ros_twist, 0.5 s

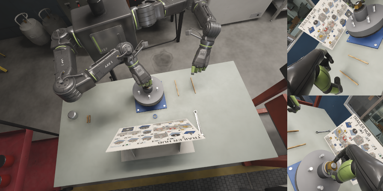R 326 119 1046, 1 3 -100, 94 35 2, 13, tips 17 28 124, 15 67 125, 6 45 63, -10 43 56, -22 42 51. L 320 408 1015, 0 0 -100, -76 65 0, 27, tips 16 -18 107, 16 -76 108, 7 -43 74, -10 -40 66, -21 -39 60. Base. Camera 714 66 1761, -41 2 -91, 29 95 -11

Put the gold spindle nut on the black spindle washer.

right_twist: {linear: {x: 0.000, y: -0.002, z: 0.002}, angular: {x: 0.00, y: 0.01, z: -0.03}}
right_gripper: {position: 0.026}
right_thumb: {thumb_x: -0.004, thumb_y: -0.038, thumb_z: 0.005}
right_index: {index_x: -0.004, index_y: 0.033, index_z: 0.004}
right_middle: {middle_x: 0.000, middle_y: -0.004, middle_z: 0.014}
right_ring: {ring_x: 0.000, ring_y: -0.002, ring_z: 0.008}
right_little: {little_x: -0.001, little_y: -0.002, little_z: 0.006}
left_twist: {linear: {x: 0.001, y: -0.002, z: 0.001}, angular: {x: 0.00, y: 0.00, z: 0.00}}
left_gripper: {position: 0.028}
left_thumb: {thumb_x: 0.000, thumb_y: 0.000, thumb_z: 0.000}
left_index: {index_x: 0.000, index_y: 0.000, index_z: 0.000}
left_middle: {middle_x: 0.000, middle_y: 0.000, middle_z: 0.000}
left_ring: {ring_x: 0.000, ring_y: 0.000, ring_z: 0.000}
left_little: {little_x: 0.000, little_y: 0.000, little_z: 0.000}
cmd_vel: {linear: {x: 0.000, y: 0.000}, angular: {z: 0.000}}
